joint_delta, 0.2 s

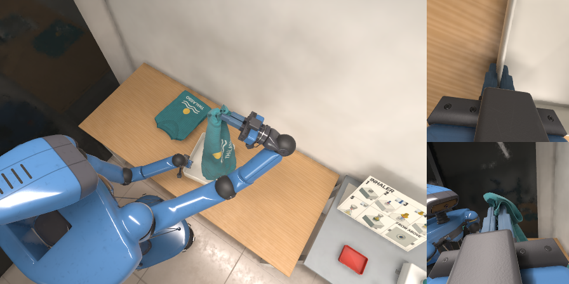R joints 28 86 62 134 -99 -24, 526 -268 1668, -26 94 23, 97 26 0, 8. L joints -36 13 93 -14 -94 48, 494 -25 849, 30 7 -95, 24 -97 0, 8. Torso joints 695. Base. Camera 168 -511 2388, 32 27 -91, 63 -78 0

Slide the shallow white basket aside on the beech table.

R500500501500501500499 L499461548503494485493
